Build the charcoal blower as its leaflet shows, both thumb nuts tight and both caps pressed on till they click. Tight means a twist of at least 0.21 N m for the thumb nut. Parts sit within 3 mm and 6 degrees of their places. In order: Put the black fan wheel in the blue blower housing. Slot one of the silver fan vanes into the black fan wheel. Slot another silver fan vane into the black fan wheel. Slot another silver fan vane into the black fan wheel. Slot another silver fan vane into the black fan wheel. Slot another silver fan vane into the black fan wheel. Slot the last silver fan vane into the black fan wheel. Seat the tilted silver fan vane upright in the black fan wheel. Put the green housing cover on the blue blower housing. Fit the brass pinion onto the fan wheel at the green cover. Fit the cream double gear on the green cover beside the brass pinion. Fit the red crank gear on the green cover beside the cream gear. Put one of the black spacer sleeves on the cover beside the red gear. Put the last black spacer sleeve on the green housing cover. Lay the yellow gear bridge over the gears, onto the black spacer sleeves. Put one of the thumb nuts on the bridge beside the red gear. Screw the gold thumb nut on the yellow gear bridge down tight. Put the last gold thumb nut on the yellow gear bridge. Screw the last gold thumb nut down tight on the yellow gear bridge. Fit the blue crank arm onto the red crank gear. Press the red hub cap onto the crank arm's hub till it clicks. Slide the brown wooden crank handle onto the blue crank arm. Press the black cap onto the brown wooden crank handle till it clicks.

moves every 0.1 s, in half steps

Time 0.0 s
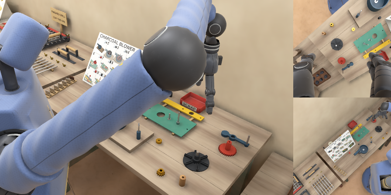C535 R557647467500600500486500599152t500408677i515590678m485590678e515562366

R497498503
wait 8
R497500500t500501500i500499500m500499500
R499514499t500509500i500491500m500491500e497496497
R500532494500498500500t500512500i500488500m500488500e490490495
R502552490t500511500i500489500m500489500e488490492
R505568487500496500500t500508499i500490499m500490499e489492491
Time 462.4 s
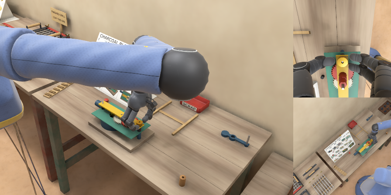C535 R500700485500600500434500425036t500470658i515529660m485529660e522580386

R496496501500406500500e499500496
R496498501500406500500e499498496
R497498500500404500500e499498496
R497496500500404500500e499496496
R496498501500416500500e499498496
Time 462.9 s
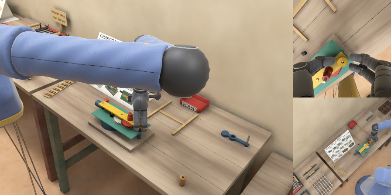C535 R500700485500600500515500401036t500470658i515529660m485529660e522578387

R496498501500452500500
hold
hold
hold
hold
Rt500505500i500496500m500495500
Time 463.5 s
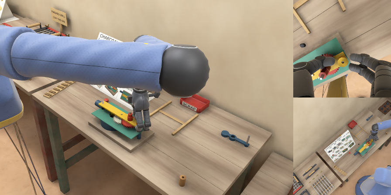C535 R500700485500600500528500404036t500470658i515528660m485529660e522578387

hold
Ri500496500
Rt500503500i500496500m500495500
Ri500496500m500495500
Rt500502500i500496500
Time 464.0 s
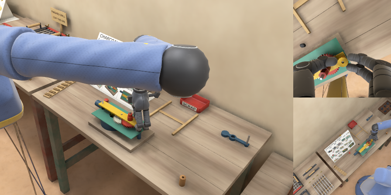C535 R500700485500600500527500404023t500476658i515522660m485521660e522578387

Rt500503500i500496500m500495500
Rt500503500i500496500m500495500
Rt500504500i500496500m500495500
Rt500499500i500496500m500501500
Rt500501499i500499500m500499499
Rt500503498i500498499m500497498
Rt500505497m500496498
Rt500503499m500497499
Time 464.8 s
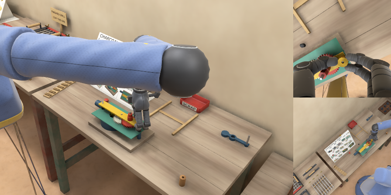C535 R500700485500600500527500404016t500479658i515518660m485517660e522578387

R497496500500510500500t500504499i500497499m500496499
R497496500500546500500
R497496500501578499500
R499498499501592499500t500505498i500496499m500496499e496506493
R499498499500596500500i500496498m500495498e499500496
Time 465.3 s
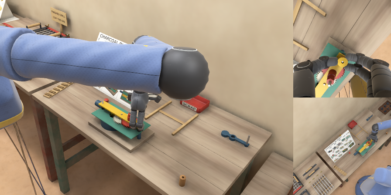C535 R500700485500600500472500404015t500479659i515517660m485516660e522579386

R497496500500596500500t500506497i500496498
R497498500500596500500
R499498499500594500500t500507497i500495498m500495498
R499496499500594500500e497504494
R497496500499596499500e499502496
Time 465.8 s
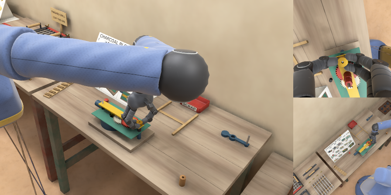C535 R500700485500600500408500460015t500479659i515517660m485516660e522581385

R497496500499584499500e499504496
R496496498500550500500
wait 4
Rt500504498i500497499m500497499
Rt500501500i500499500m500499500
Rt500499500i500501500m500501500
Rt500498500i500503500m500503500
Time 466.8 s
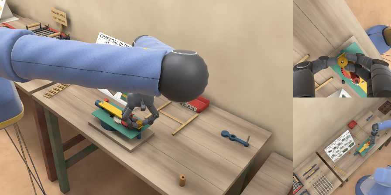C535 R500700484500600500401500490017t500477659i515518660m485516660e522581385

Rt500497500i500504500m500504500
Rt500495500i500506500m500508500
Rt500490500i500510500m500512500
Rt500494500m500509500
hold
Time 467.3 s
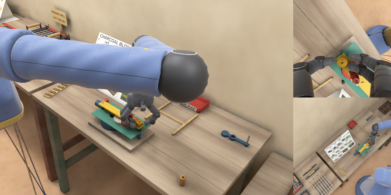C535 R500700484500600500401500489037t500469659i515528660m485528660e522581385

hold
hold
hold
R499496501500490500500
R499496501500454500500
R496498501500422500500
